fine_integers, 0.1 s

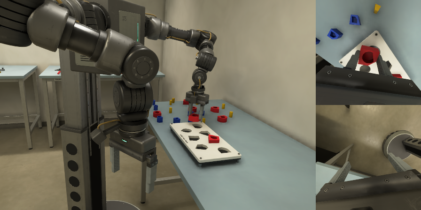R 346 -476 1007, 0 0 -100, -92 38 0, 110. L 410 218 938, 0 0 -100, 94 -33 0, 49. Base. Camera 538 -934 1357, -27 91 -31, 96 29 4
34593,-47625,100740,17461,-26110,-4,11000,40950,21803,93789,-25611,-18126,-18,4867,0,0,0

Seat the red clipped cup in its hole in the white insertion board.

34584,-47628,100734,17462,-26112,-14,11000,42027,15644,94178,-23483,-20804,-11,4476,-11,1,-1
